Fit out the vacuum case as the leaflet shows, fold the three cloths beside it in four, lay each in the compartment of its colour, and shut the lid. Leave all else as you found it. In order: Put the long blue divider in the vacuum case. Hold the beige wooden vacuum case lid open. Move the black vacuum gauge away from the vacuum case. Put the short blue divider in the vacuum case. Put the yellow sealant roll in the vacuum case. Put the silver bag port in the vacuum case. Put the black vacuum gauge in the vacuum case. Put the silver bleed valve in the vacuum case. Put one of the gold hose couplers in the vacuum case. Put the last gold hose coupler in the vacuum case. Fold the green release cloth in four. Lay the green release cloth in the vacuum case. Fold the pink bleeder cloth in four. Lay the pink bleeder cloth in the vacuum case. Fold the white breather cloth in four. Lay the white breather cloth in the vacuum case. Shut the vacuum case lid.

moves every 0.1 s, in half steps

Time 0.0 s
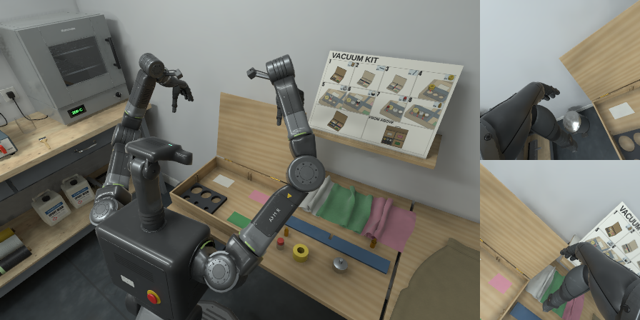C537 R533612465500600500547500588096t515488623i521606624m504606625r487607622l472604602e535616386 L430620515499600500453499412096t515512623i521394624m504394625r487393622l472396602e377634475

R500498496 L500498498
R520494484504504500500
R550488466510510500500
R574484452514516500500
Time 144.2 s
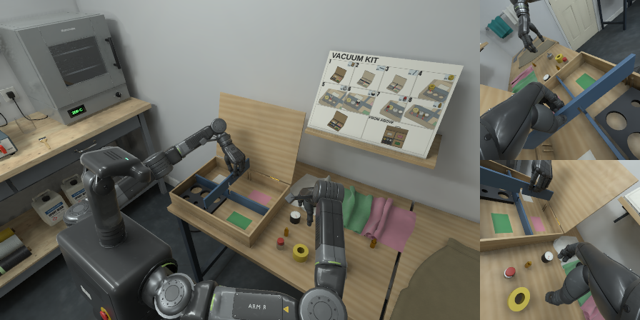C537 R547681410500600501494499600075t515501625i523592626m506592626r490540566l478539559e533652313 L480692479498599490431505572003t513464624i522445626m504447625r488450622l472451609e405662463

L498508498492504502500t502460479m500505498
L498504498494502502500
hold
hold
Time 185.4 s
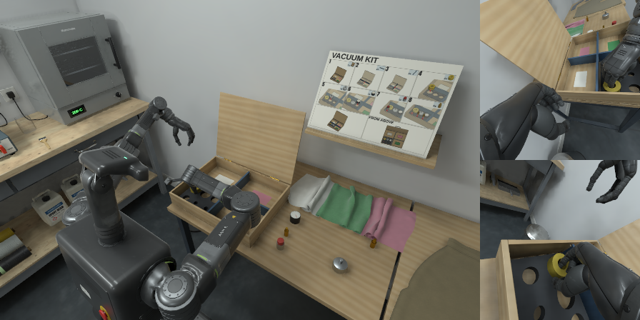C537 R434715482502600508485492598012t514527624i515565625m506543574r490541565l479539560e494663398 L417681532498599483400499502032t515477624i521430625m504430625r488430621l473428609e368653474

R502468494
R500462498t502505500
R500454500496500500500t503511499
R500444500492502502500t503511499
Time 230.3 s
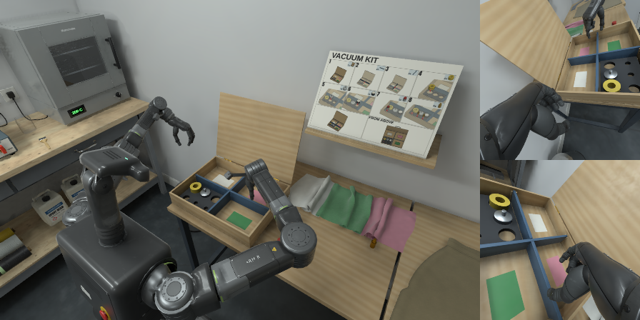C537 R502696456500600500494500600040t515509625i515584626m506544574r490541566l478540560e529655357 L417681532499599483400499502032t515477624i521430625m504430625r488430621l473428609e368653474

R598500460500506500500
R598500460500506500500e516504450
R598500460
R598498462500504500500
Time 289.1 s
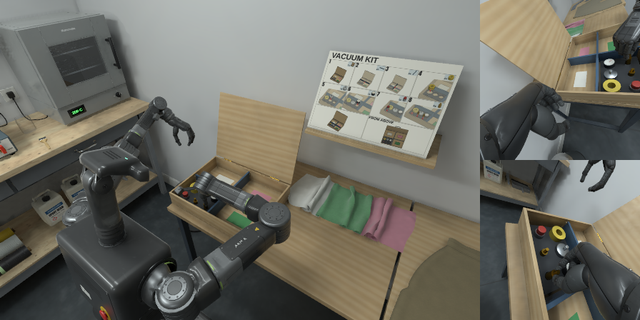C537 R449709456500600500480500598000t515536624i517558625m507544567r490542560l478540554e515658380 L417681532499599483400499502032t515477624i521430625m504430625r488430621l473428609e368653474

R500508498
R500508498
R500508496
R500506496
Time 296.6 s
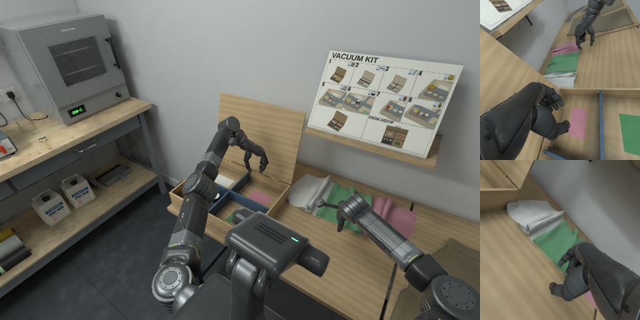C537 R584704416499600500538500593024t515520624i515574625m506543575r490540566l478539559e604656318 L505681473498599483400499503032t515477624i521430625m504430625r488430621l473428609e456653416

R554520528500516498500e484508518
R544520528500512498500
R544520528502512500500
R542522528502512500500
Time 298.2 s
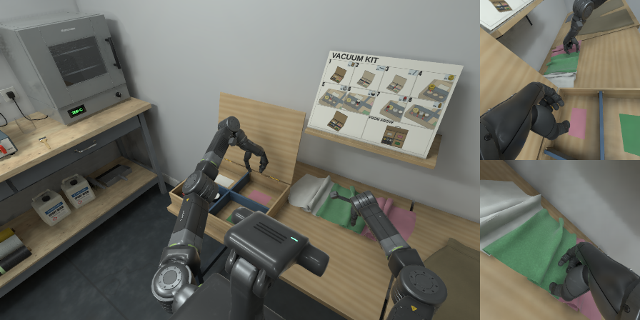C537 R603715429500600500554500584024t515520624i515574625m506543575r490540566l478539559e595663328 L505681473498599483400499503032t515477624i521430625m504430625r488430621l473428609e456653416

R498508500
R500508500
R502508500
R502508500
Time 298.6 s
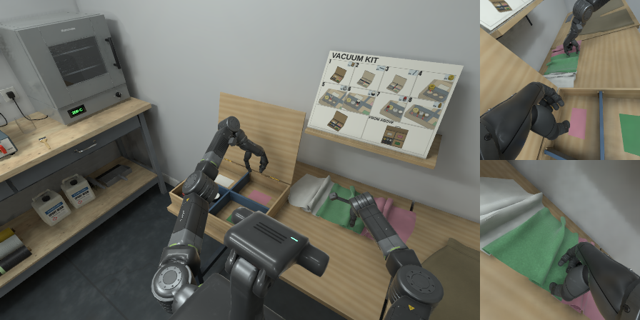C537 R603718430500600500553500584024t515520624i515574625m506543575r490540566l478539559e594664329 L505681473498599483400499503032t515477624i521430625m504430625r488430621l473428609e456653416

R502508500
R502508500
R500506498
R500506496
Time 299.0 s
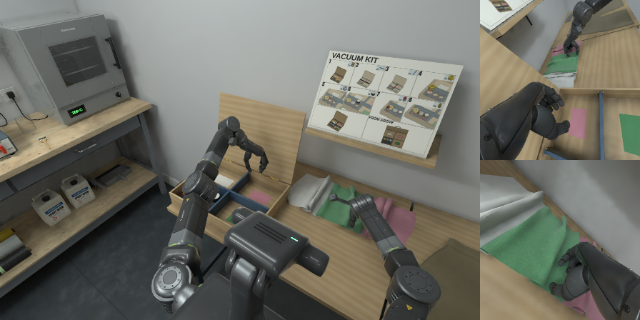C537 R603720431500600500553500585024t515520624i515574625m506543575r490540566l478539559e593666330 L505681473498599483400499503032t515477624i521430625m504430625r488430621l473428609e456653416

R500506496
R500506496
R500506496
R500506496
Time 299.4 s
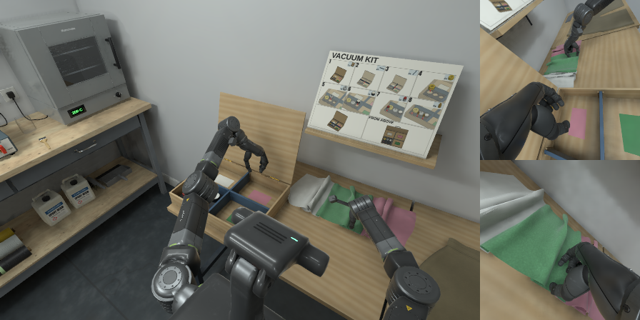C537 R604721430500600501553499585024t515519624i515574625m506543575r490540566l478539559e593667329 L505681473498599483400499503032t515477624i521430625m504430625r488430621l473428609e456653416

R500506496
R500498498
hold
hold
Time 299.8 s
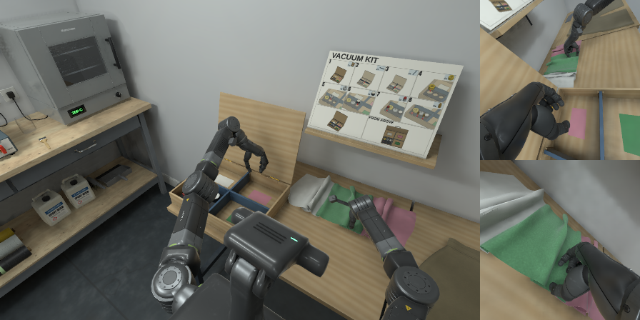C537 R604721431500600500554500584024t515519624i515574625m506543575r490540566l478539559e593667330 L505681473498599483400499503032t515477624i521430625m504430625r488430621l473428609e456653416

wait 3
Rt500505500i500496500
R500500496
R500502496t500505500i500495500
Rt500504500i500495500
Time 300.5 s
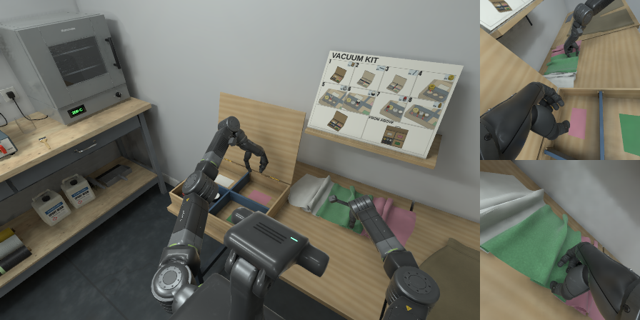C537 R604721431500600500553500585019t515523624i515571625m506543575r490540566l478539559e593667330 L505681473498599483400499503032t515477624i521430625m504430625r488430621l473428609e456653416

R500504498t500504500i500495500
Rt500504500i500495500
Rt500504500i500494500
Rt500504500i500494500
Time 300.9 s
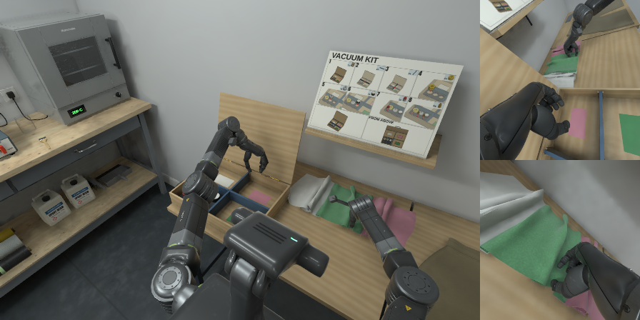C537 R604721431500600501554499584014t515527624i515568626m506543575r490540566l478539559e593667330 L505681473498599483400499503032t515477624i521430625m504430625r488430621l473428609e456653416

Rt500504500i500493500
Rt500504500i501491499
Rt500504500i501490499
Rt500504500i501490499
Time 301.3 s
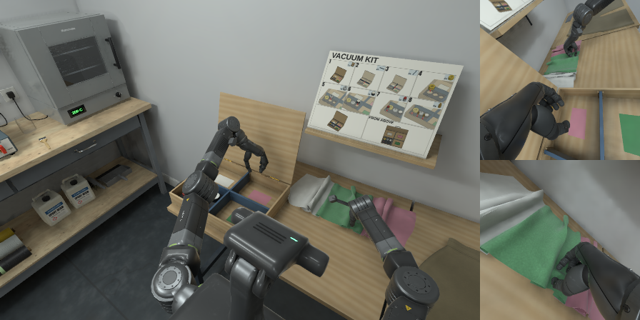C537 R604721431501600501554499584006t515531624i516562626m506543575r490540566l478539559e593667330 L505681473498599483400499503032t515477624i521430625m504430625r488430621l473428609e456653416

Rt500504500i501492499
Rt500505500i501492499
Rt500505500i501492499
Rt500505500
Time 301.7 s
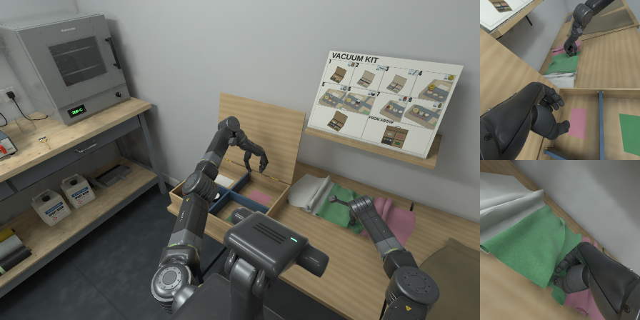C537 R603721431500600501553499584000t515535625i516554626m506543575r490540566l478539559e593667330 L505681473498599483400499503032t515477624i521430625m504430625r488430621l473428609e456653416

R500504496t500505500i501495499
Rt500506500i501495499
hold
Rt500505499i500498500
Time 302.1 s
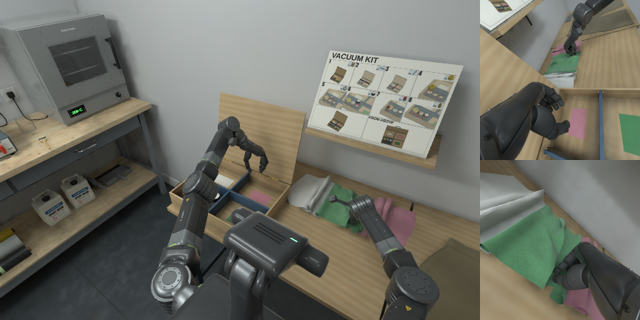C537 R603721431500600501553499585000t515537626i517552626m506543575r490540566l478539559e593667330 L505681473498599483400499503032t515477624i521430625m504430625r488430621l473428609e456653416

Rt501518493i502485494m501500498r500500499l501500499
R500504496t503531486i505472486m501500497r500500497l501500497
Rt505540479i508465479
Rt505542480i508465479m500500497r500500497
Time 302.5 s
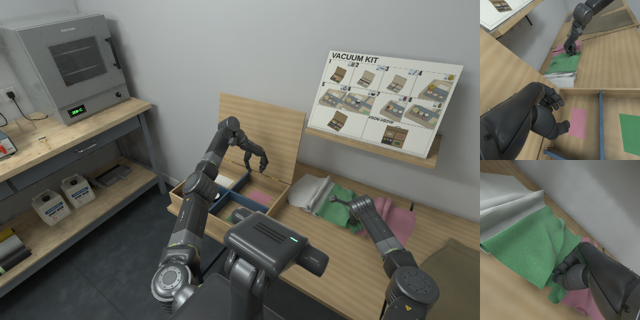C537 R603721431500600501553499584000t515538625i517551625m507543572r490540564l479539557e593667330 L505681473498599483400499503032t515477624i521430625m504430625r488430621l473428609e456653416

Rt505541480m500500497r500500497l501501498
Rm500500497l501501498
Rm500500497r500500497l500501498
Ri508464478m500500497r500500497l500500498
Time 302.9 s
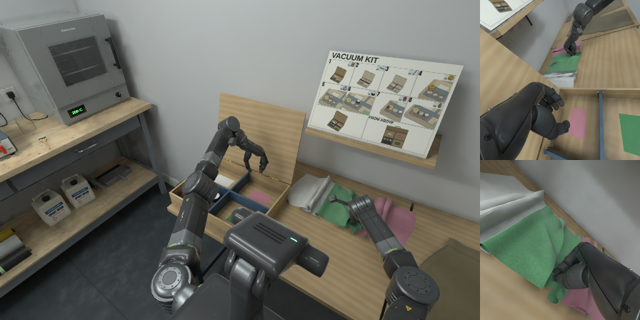C537 R603721431500600501553499585000t514538626i517551626m507543568r490540560l479540554e593667330 L505681473498599483400499503032t515477624i521430625m504430625r488430621l473428609e456653416

Rm500500497l500500498
Rm500500497r500501497l500501498
Rm500500497l500501498
Rm500501498
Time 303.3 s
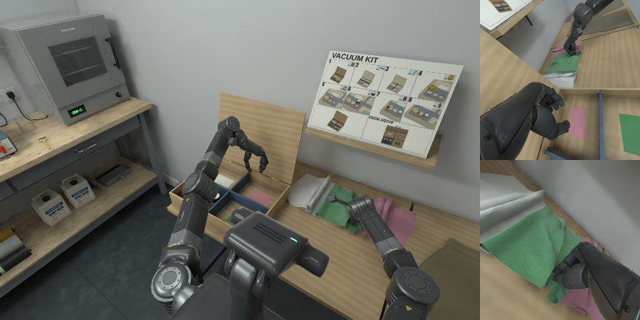C537 R603721431500600501553499585000t514539626i517552626m507544564r490541557l479541552e593667330 L505681473498599483400499503032t515477624i521430625m504430625r488430621l473428609e456653416

Rm500501498r500501499l500501499
hold
Rm500501499r499501499
Rr499501499
R500498496
R500494494r500501499
R500488494
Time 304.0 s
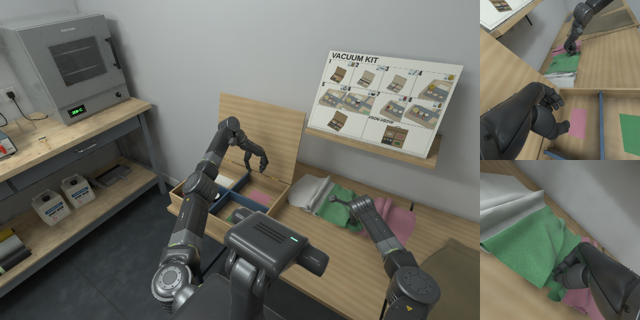C537 R603721430500600500553500584000t514539626i517552626m507545563r490542556l478542551e593667329 L505681473498599483400499503032t515477624i521430625m504430625r488430621l473428609e456653416

R500482492498500500500
R498476490
R498474486
R500474484
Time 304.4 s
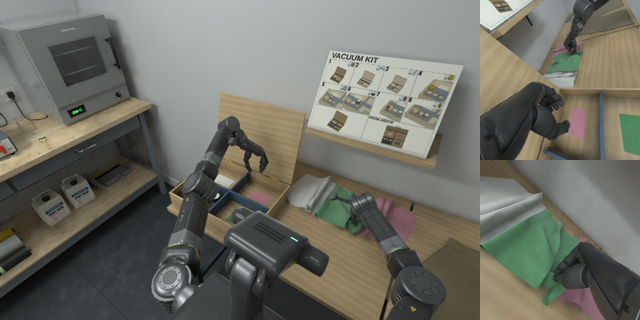C537 R603716428500600499554500584000t514539626i517552626m507545563r490543556l478542551e595664328 L505681473498599483400499503032t515477624i521430625m504430625r488430621l473428609e456653416

R500474486
R498474486
R500476486
R500484490
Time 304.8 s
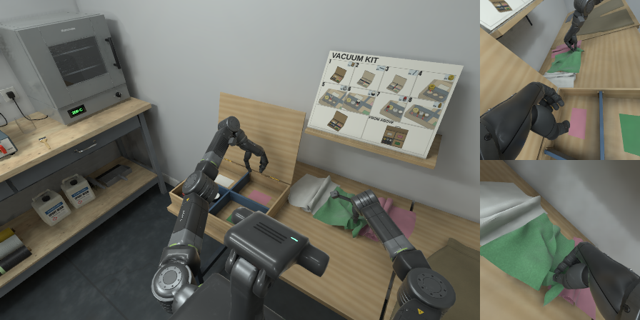C537 R603711426500600500553500585000t514539626i517552626m507545563r490543556l478542551e597662326 L505681473498599483400499503032t515477624i521430625m504430625r488430621l473428609e456653416

hold
hold
hold
R504490476500496500500
R510482454500490500500
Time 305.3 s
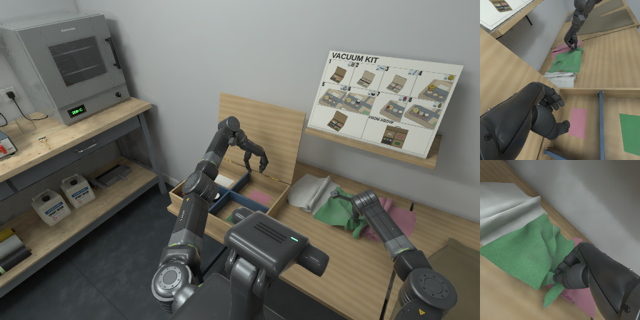C537 R603711425500600499552501585000t514539626i517552626m507545563r490543556l478542551e599662324 L505681473498598483400499503032t515477624i521430625m504430625r488430621l473428609e456653416

R514476444502488500500
R512476444500488500500e538488450
R512478446500488500500e534486452
R508480446500486502500
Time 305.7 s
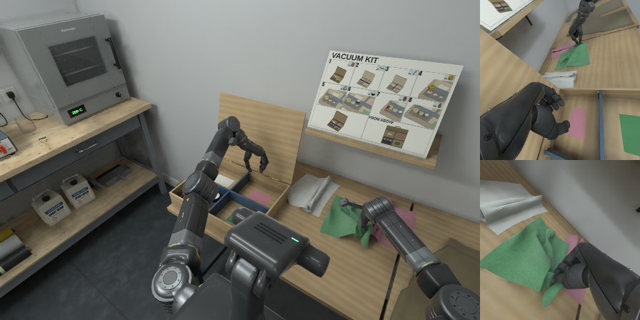C537 R606706414501600500545500589000t514539626i517552626m507545563r490543556l478542551e608659313 L505681473498599483400499503032t515477624i521430625m504430625r488430621l473428609e456653416

R500486444500486502500
R494490440498488500500
R490494440498488500500
R488494440500488502500
